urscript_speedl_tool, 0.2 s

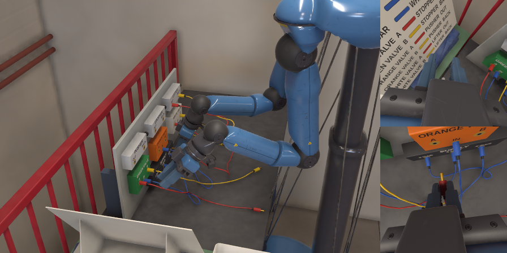R -70 976 1418, -38 92 12, 28 -1 96, 12. L -106 849 1054, -72 67 -15, -21 0 98, 28. Base. Camera 1157, -2 53 85, 100 3 0

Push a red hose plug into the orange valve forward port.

speedl(in_tool([0.084, -0.018, 0.085, 0.03, 0.04, -0.03]), a=5) # right
rq_move(254) # right
speedl(in_tool([0.000, 0.000, 0.000, 0.00, 0.00, 0.00]), a=5) # left
rq_move(179) # left
set_base([0.000, 0.000, 0.00])
